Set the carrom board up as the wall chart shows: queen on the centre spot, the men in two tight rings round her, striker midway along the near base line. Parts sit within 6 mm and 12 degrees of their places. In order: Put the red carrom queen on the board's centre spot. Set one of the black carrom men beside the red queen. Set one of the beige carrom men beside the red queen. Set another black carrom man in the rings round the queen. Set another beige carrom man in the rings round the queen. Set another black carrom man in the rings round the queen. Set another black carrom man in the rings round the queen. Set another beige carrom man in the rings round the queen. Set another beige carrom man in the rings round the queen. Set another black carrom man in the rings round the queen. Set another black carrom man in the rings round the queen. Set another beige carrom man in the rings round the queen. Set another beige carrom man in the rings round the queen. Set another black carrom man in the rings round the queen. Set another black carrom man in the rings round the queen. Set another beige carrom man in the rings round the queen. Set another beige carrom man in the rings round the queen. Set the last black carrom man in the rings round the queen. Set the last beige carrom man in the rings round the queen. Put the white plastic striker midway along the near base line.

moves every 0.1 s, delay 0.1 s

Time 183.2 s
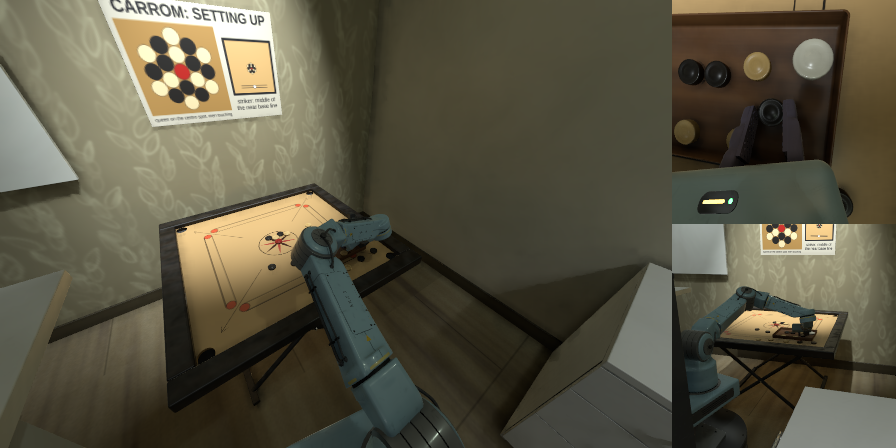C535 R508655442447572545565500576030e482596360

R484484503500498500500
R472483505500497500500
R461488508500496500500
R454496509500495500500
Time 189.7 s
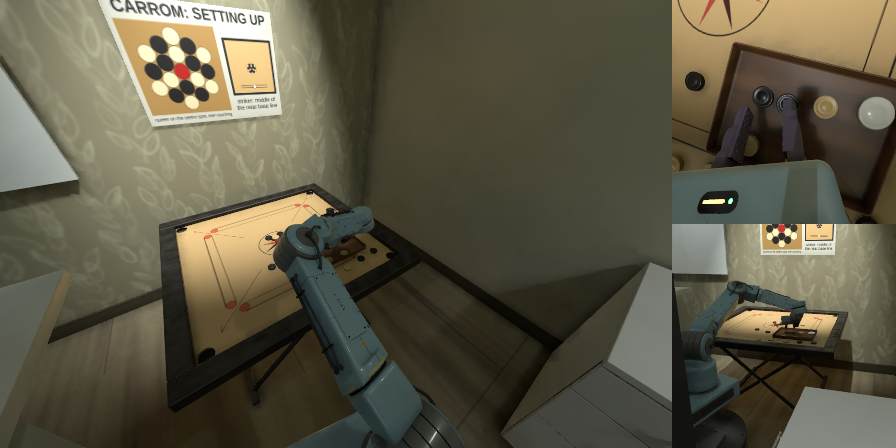C535 R493647434440572535550500587037e476588353

R548500484
R548502483500502499500
R546503484500502499500
R541506485500502500500
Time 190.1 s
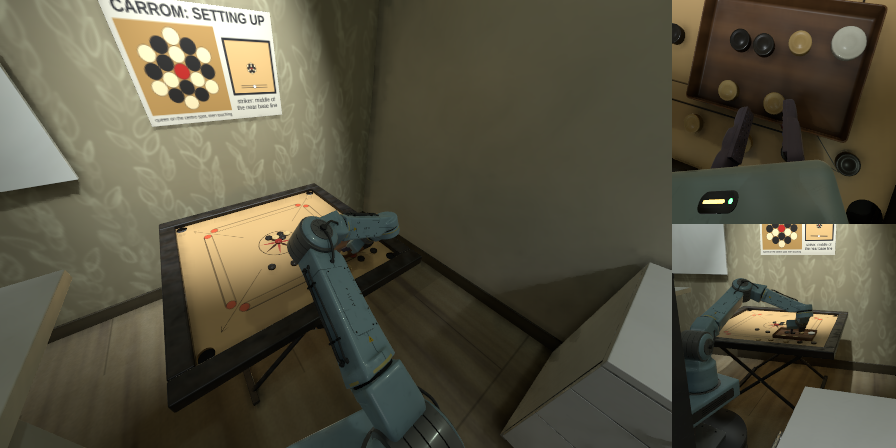C535 R513648427441572537553500585037e484585357

R531507489
R520506493500501500500
R509504497
hold
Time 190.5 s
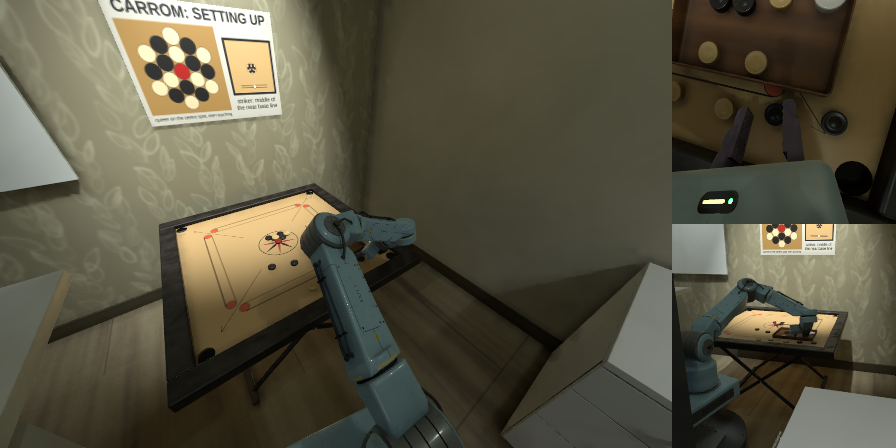C535 R523650423442572538554500584037e490585359

hold
hold
R500504500
R500508500
R500511500
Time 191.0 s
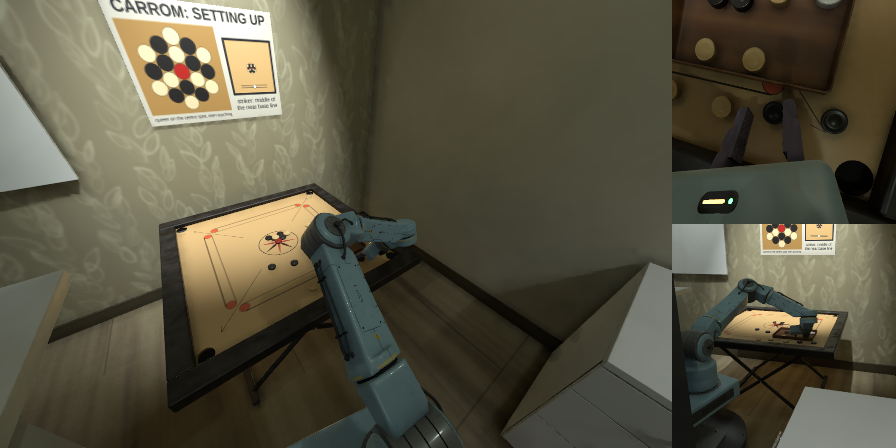C535 R523652423442572538554500584037e490586360

R501510500
R501510500
R500509500e498509503
R499506499
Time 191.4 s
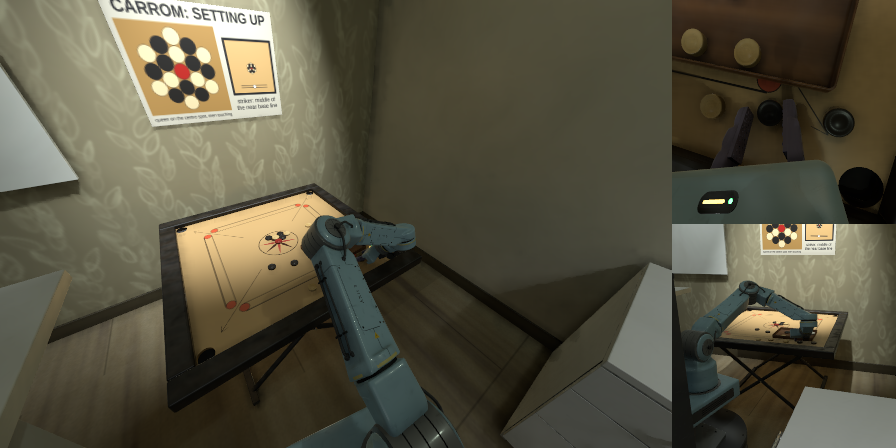C535 R523656423442572538554500584037e489590361

R499502498
hold
hold
R500500500499500500490
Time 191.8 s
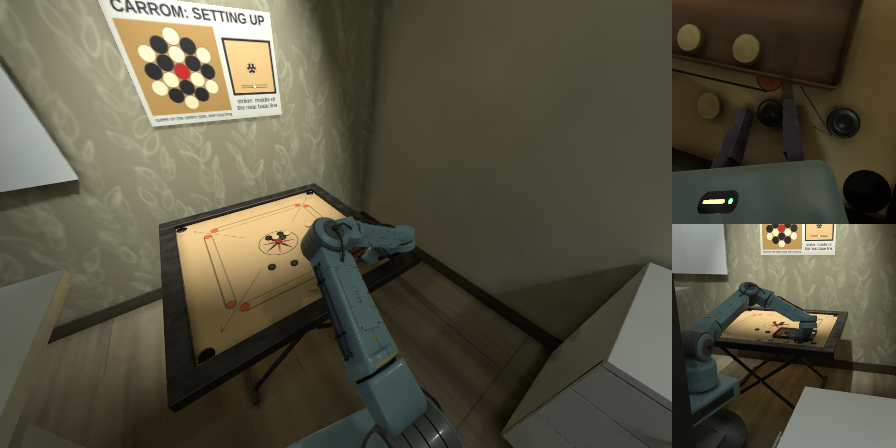C535 R522657423442572538554500584037e489590361

hold
hold
hold
R499499500500500500494
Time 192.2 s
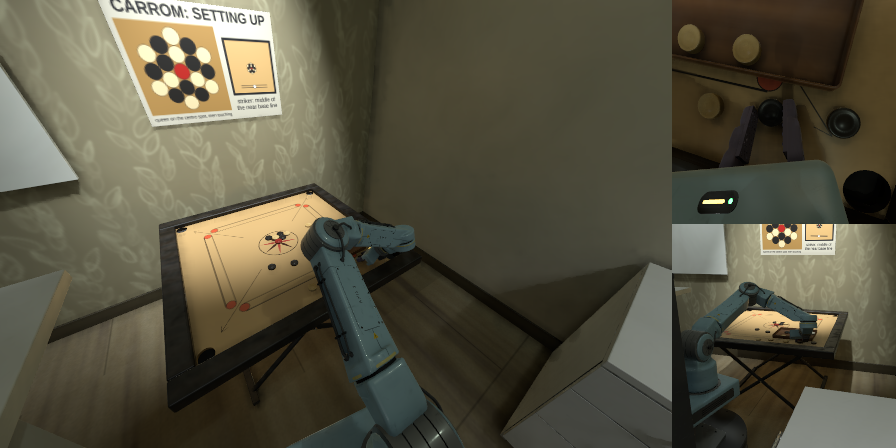C535 R522657423442572537554501584030e489590361

R498495501
R496490502
R487485506
R475482511
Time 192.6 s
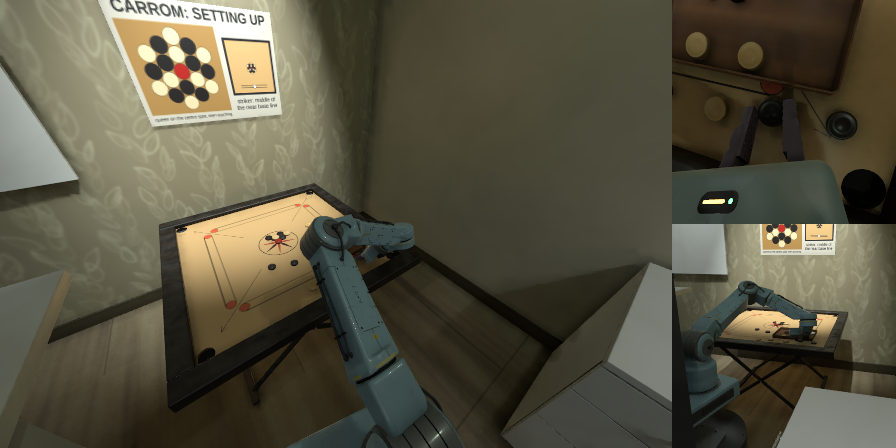C535 R520653424442572537554501584030e488588359

R465484516
R458488519
R455494520
R455498520501500500500e478511492
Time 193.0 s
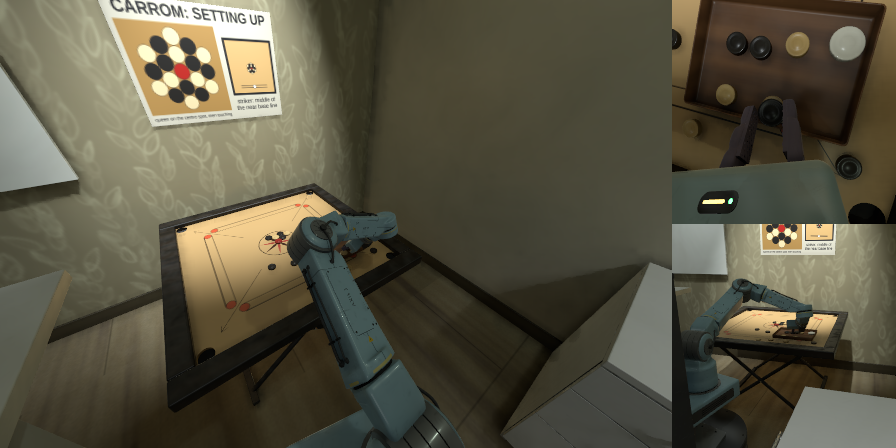C535 R503647432442572537554501584030e480587355

R456500520
R455500520
R456500520
R455500520
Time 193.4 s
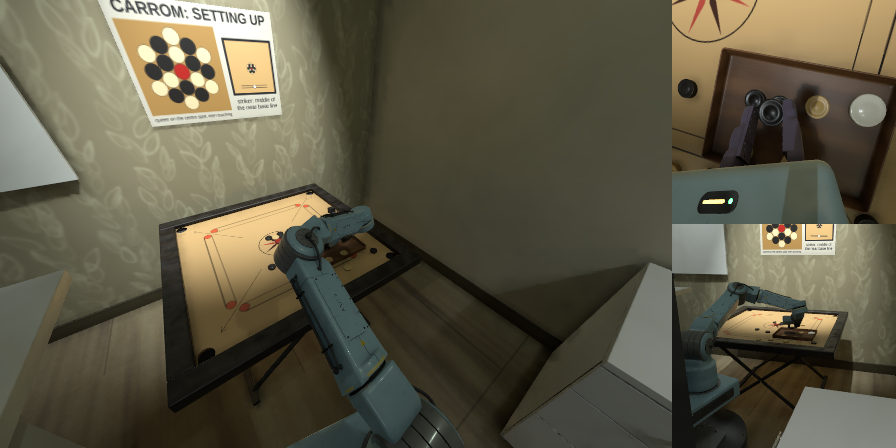C535 R483648440442572537554500584030e473592353

R456500520
R455500520
R456500520
R456501520
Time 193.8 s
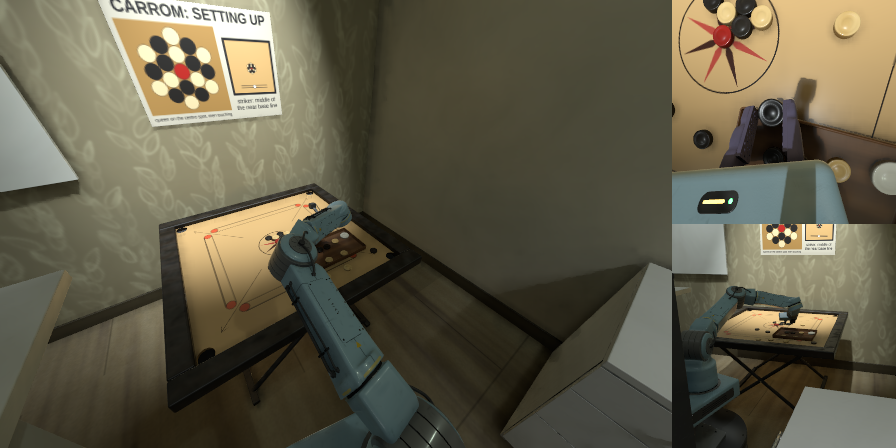C535 R464648449442572537554500584030e470598353

R458507520
R462512518e501527508
R472513513
R483509508
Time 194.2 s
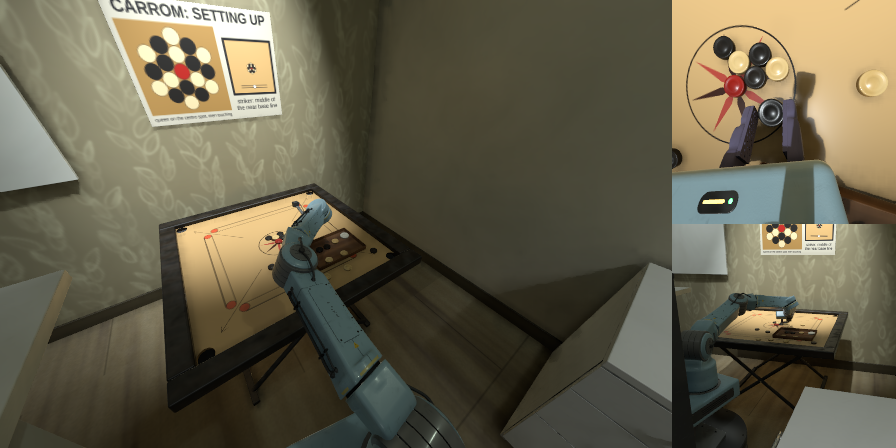C535 R447652456442572537554500584030e470608356

R493503505
R498502502
hold
R501500500
R501500500
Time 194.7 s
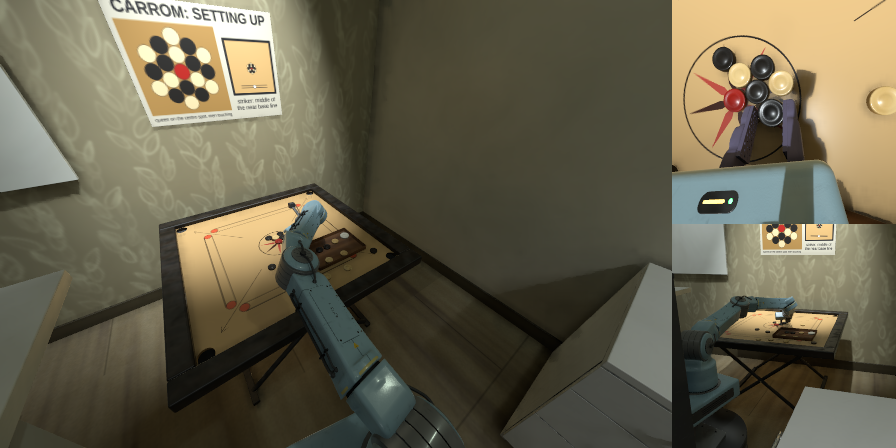C535 R445653457442572538554500584030e471609357

R500503500
R500507501
R499509502
R498509502
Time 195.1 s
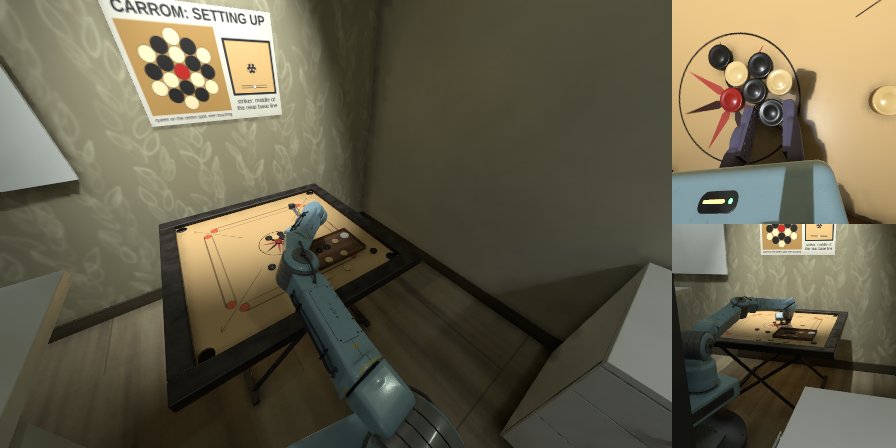C535 R445655458442572538554500584030e471611357

R498506501
R499503500500500500514
R499500500500500500507
hold
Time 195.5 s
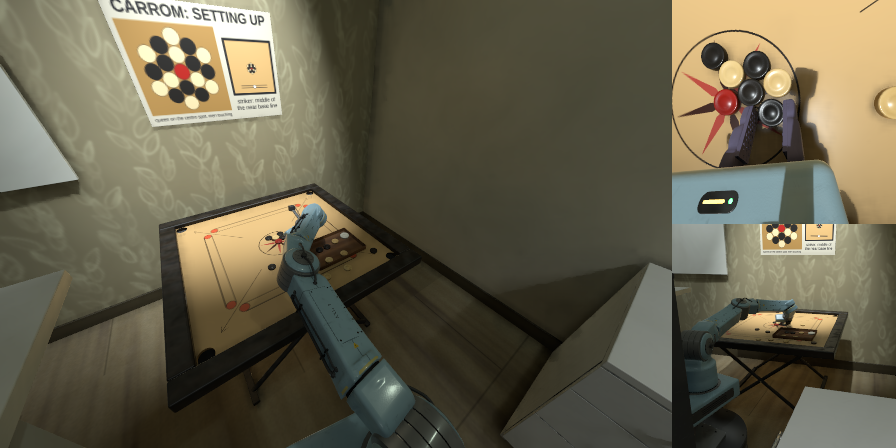C535 R445657458442572538554500584037e471612357

R500500500
R501500500
R503495500500501500500
R507489498
R518484493500503499500
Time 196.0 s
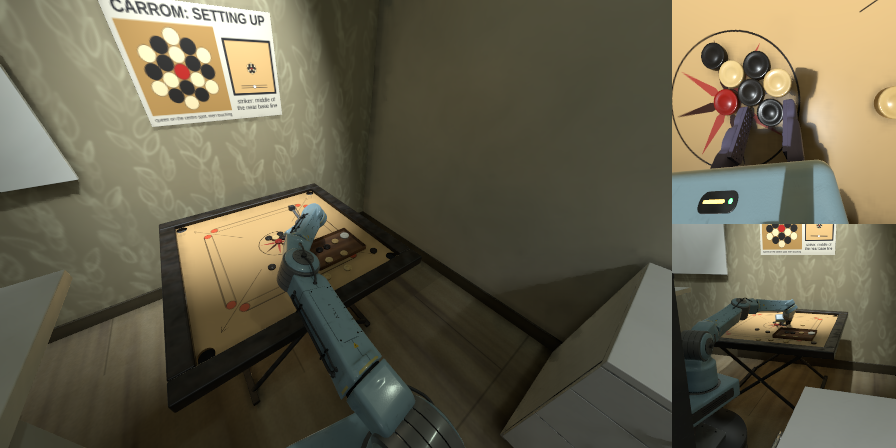C535 R446656458442572538555500583037e471610357

R530483486499505498500
R539485481498507498500
R544492479498508498500
R546497478498509498500
